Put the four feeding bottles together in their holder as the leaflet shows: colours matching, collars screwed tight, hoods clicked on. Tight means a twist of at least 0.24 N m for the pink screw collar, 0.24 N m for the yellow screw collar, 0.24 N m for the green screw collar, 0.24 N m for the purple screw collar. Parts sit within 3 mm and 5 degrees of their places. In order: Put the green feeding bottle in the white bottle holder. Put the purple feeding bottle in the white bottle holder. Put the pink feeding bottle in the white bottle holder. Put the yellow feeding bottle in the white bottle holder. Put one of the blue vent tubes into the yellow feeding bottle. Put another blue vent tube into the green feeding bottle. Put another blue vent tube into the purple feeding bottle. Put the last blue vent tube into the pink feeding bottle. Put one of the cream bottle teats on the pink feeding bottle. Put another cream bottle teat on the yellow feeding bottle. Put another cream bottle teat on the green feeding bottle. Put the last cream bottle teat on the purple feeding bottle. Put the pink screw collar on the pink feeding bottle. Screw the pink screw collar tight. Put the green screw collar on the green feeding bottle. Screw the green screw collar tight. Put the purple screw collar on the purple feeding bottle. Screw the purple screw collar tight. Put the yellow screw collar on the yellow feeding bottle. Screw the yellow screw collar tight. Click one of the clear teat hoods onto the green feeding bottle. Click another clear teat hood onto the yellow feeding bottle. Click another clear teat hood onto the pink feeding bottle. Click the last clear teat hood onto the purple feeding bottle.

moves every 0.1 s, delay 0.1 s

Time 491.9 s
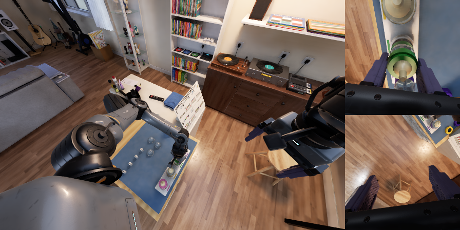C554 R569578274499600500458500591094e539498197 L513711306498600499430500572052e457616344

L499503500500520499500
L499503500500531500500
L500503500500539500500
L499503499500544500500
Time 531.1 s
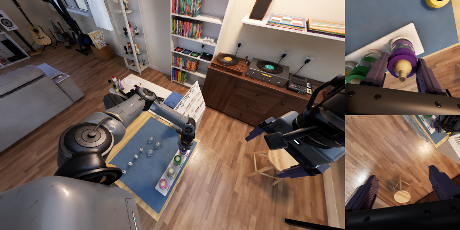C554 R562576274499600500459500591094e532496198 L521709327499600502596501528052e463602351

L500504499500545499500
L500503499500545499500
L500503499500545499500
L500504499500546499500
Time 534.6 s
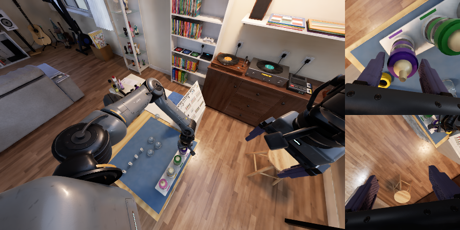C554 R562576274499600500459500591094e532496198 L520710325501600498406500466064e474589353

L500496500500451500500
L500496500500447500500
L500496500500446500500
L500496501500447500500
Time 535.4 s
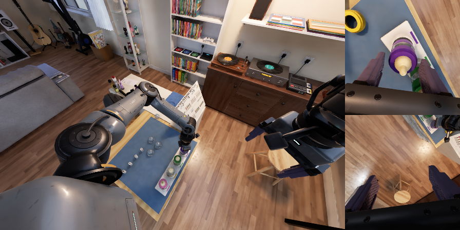C554 R562576274499600500459500591094e532496198 L521706325502600501544500410064e466595353

L500500500500446500500
L500501499500446500500
L501500499500446500500
L501500500500447500500e497505498
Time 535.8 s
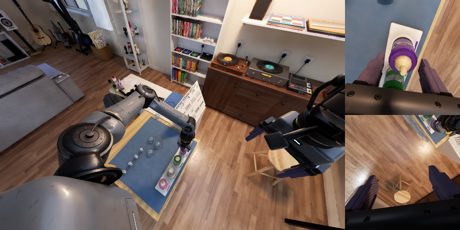C554 R562576274499600500459500591094e532496198 L521706326501600502593500462064e463598353

L501500501500447500500
L500500500500446500500
L499501499500446500500
L500500500500446500500
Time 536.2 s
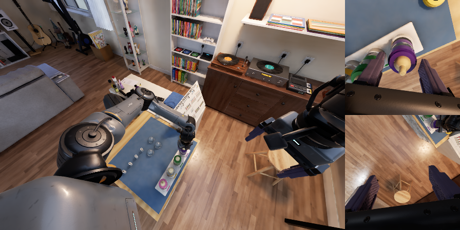C554 R569577274499600500458500591094e539497197 L526708326499600502590500544064e466603350

L500500500500447500500
L500500500500454500500e498504499
L500500500500463500500
L501499500500477500500
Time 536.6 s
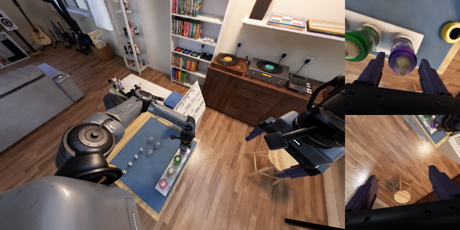C554 R562576274499600500459500591094e532496198 L520706327498600501537500593064e459604351

hold
L500501500
hold
L500500500500500500474
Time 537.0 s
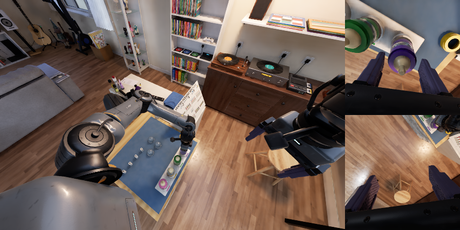C554 R562576274499600500459500591094e532496198 L520706327498600501524500597064e459605350

hold
hold
hold
hold
hold
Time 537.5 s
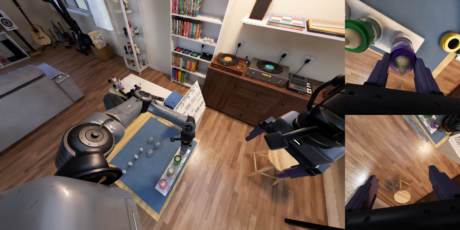C554 R562576274499600500459500591094e532496198 L520706327498600501524500597045e459605350

L500502500
L500505500
L499507500500500500490
L499509500
L499510500
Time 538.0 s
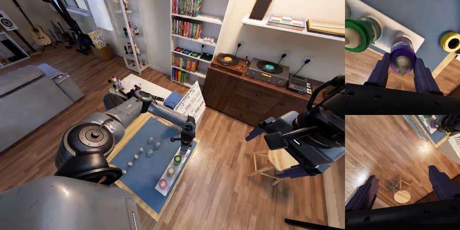C554 R562576274499600500459500591094e532496198 L520706327498600500524500597045e459605350

hold
L499510500
L499510500500508500500
L499510500500520500500
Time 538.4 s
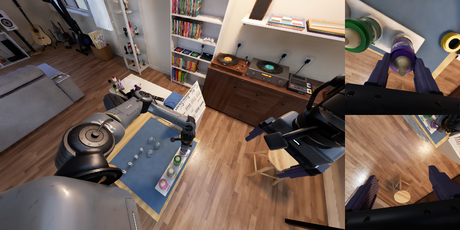C554 R562576274499600500459500591094e532496198 L520706327498600500529501596045e459605350

L499510500500532500500
L499511500501540499500
L499510500501544499500
L499510500500545499500
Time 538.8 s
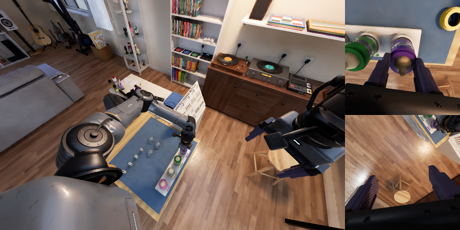C554 R562576274499600500459500591094e532496198 L521707327498600501576501565044e461603351

L499510500500545500500
L499510499501545500500
L499510499501545499500
L499510500500545499500
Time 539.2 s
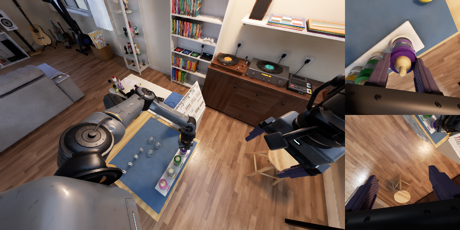C554 R562576274499600500459500591094e532496198 L522707327499600502599501511044e462601351

L499510500500544500500
L499510499500541500500
L499510499500536499500
L499511499500531499500
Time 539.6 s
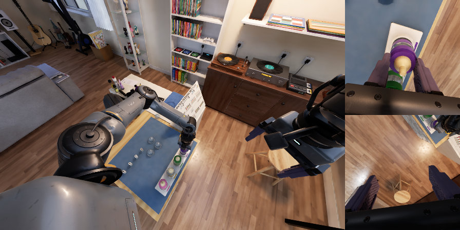C554 R562576274499600500459500591094e532496198 L522707326500600501586501449044e464599352

L499510499500527500500
L499510499500524500500
L499510499500522499500
L499511499500518499500
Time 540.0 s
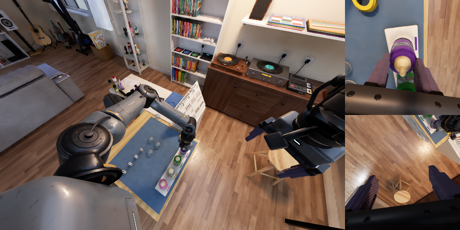C554 R562576274499600500459500591094e532496198 L522707326501600501559500419044e465597353

L499511499500513500500
L499511498500508500500
hold
hold
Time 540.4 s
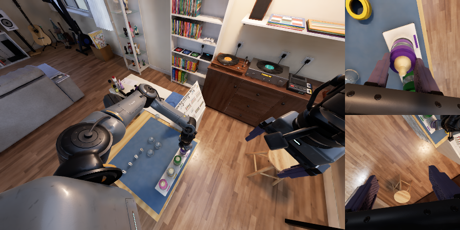C554 R562576274499600500459500591094e532496198 L522707326501600501550500413044e465597353

L499506498500502500531
L498502498
hold
L499502499
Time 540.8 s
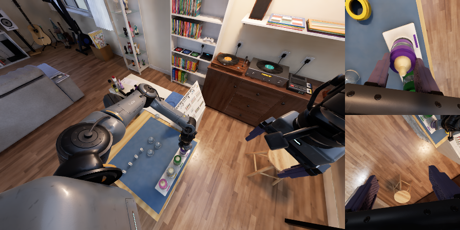C554 R562576274499600500459500591094e532496198 L521706325501600501549501413056e465597353

hold
L500498500
L500491500
L501484501
